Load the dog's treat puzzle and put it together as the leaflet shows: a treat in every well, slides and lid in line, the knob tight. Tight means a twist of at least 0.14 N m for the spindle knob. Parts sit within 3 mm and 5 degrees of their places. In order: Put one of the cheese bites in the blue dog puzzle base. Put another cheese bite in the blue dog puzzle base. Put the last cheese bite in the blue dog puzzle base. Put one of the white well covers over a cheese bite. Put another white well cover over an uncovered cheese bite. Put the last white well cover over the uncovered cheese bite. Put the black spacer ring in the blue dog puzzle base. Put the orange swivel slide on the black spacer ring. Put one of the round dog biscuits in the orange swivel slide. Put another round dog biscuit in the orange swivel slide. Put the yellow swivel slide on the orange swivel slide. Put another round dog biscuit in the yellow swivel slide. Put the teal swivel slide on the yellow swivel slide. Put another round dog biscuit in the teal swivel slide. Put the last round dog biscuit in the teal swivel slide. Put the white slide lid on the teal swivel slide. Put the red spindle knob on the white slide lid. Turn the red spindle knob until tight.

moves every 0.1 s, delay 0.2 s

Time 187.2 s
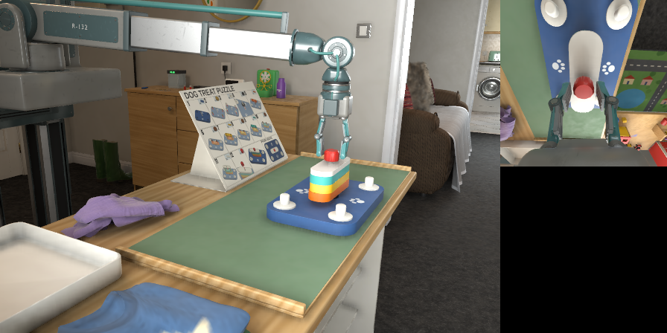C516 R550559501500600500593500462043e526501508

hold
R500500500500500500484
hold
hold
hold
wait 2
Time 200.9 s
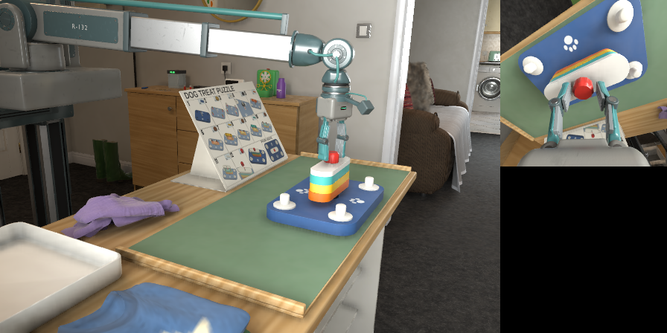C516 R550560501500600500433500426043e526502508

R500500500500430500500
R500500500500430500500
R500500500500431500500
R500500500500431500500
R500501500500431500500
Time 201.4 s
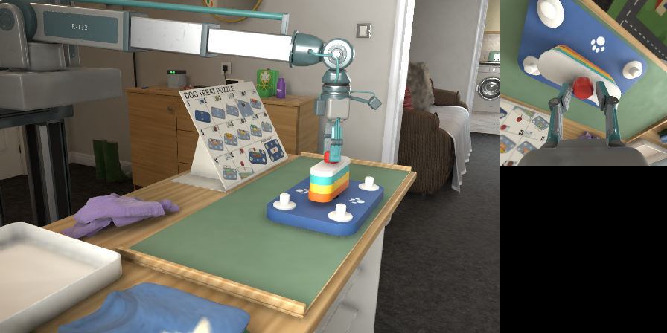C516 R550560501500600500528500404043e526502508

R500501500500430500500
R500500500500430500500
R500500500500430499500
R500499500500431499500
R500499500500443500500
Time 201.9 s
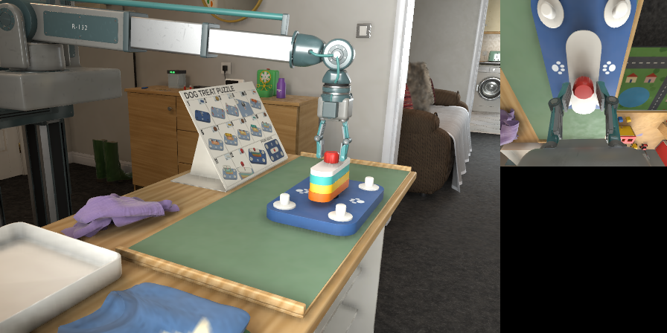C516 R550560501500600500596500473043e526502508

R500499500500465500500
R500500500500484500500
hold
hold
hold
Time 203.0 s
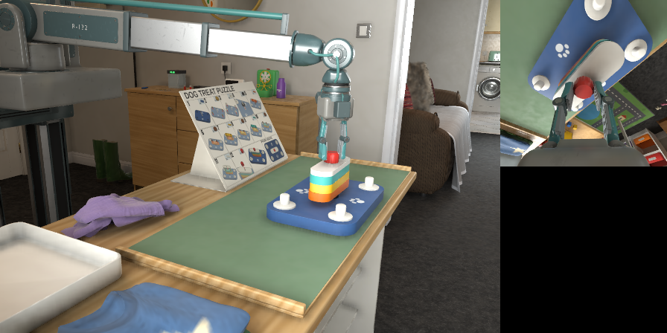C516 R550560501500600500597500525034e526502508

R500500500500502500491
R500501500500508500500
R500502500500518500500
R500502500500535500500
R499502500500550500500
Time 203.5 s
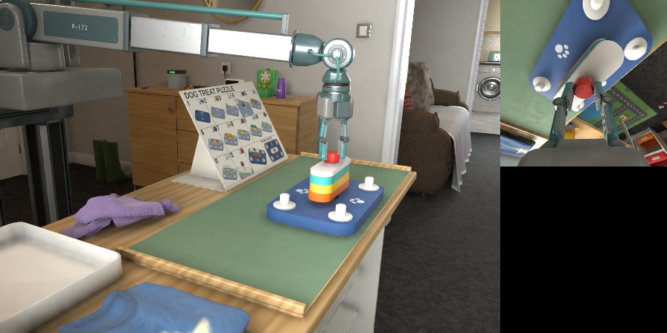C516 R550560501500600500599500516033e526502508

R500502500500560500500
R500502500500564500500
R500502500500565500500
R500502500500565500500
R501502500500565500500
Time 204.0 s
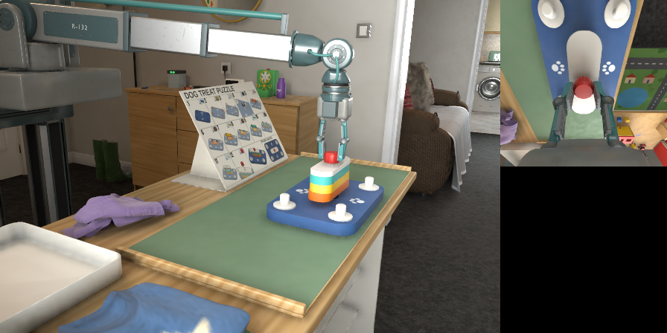C516 R550560501500600500580500439033e526502508

R501502500500566500500
R501502500500566500500
R501502500500566500500
R501501500500565500500
R501501499500565500500
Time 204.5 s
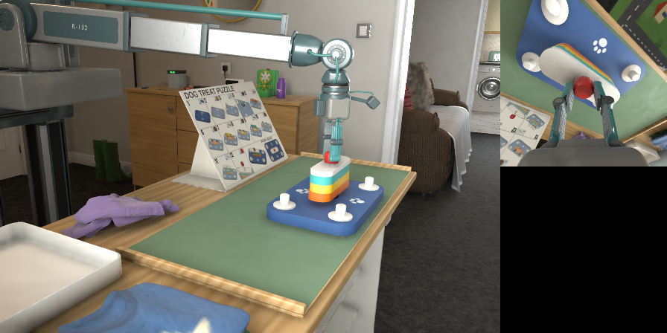C516 R550561501500600500497500400033e526502508

R501501499500566500500
R500501499500566500500
R500501499500566500500
R500501499500565500500
R500500499500565500500
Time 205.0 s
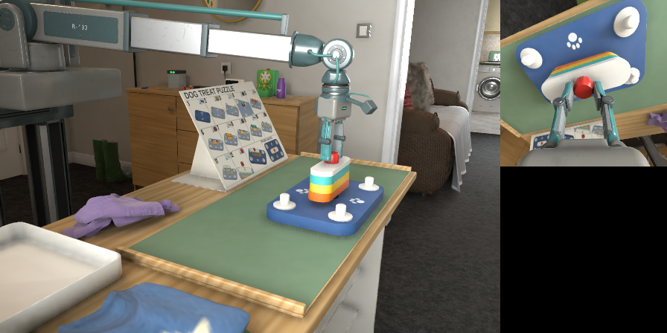C516 R550561501500600500417500445033e526502508

R500500499500565500500
R500500499500566500500
R500500498500565500500
R500500498500559500500
R499500499500552500500
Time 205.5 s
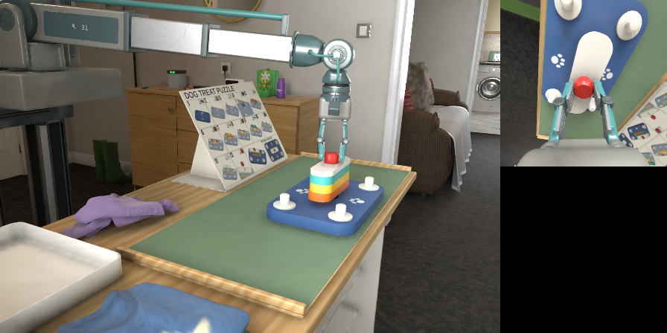C516 R550561501500600500410500544033e527502508

R499500499500544500500
R499500499500537500500
R499500499500524500500
hold
R500500500500507500500
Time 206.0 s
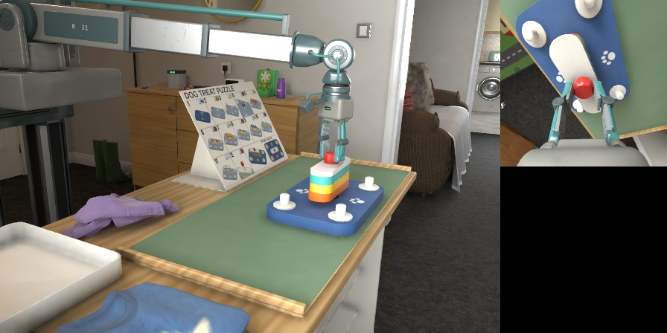C516 R550561501500600500444500583034e526502508

hold
hold
hold
R501500500500503500518
hold
hold
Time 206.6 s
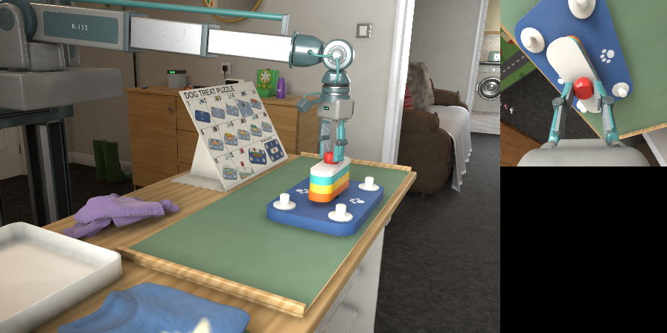C516 R550561501500600500446500584034e526502508

hold
hold
hold
R500496500
R500487500
R500474500500500500523
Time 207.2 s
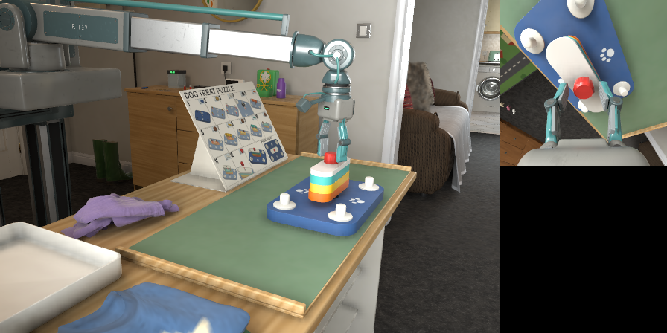C516 R550561501500600500448500585052e527502508

R500461500
R500454500500500500540
R500453500500500500538
R500460500
R500470500
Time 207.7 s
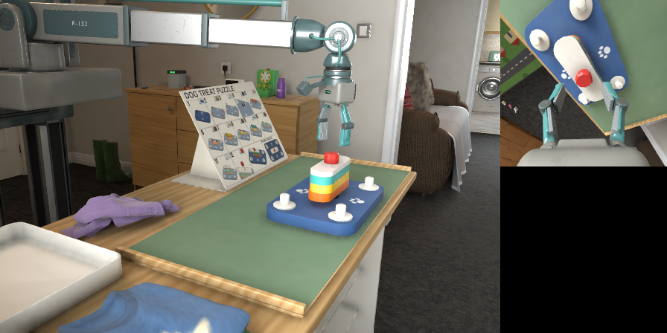C516 R550547501500600500448500585076e526489508

R500482500
R500490500
hold
hold
hold
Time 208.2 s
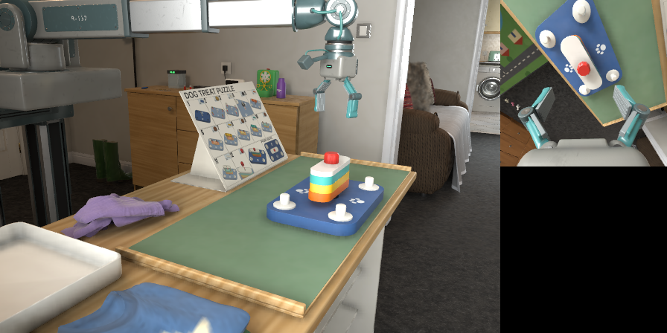C516 R550537501500600500448500585096e526481508

hold
hold
hold
hold
hold
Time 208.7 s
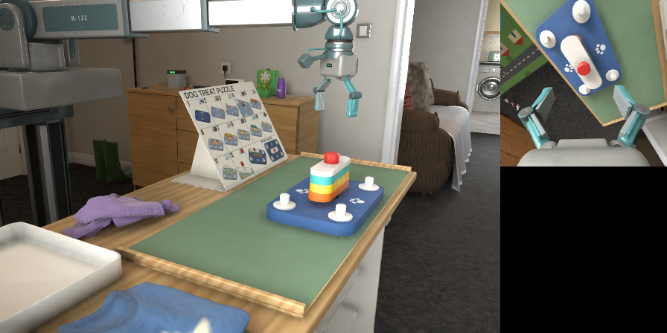C516 R550537501500600500448500585096e527481508

hold
hold
hold
hold
hold
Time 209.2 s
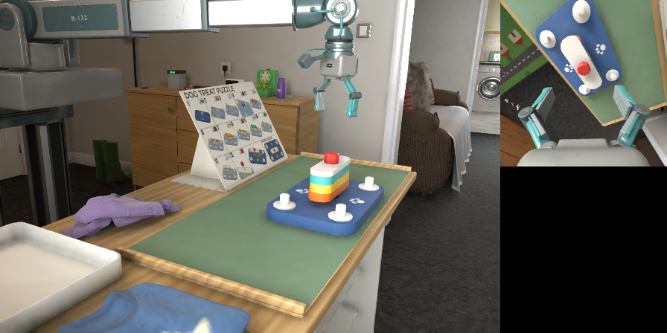C516 R550537501500600500448500585096e527481508

done
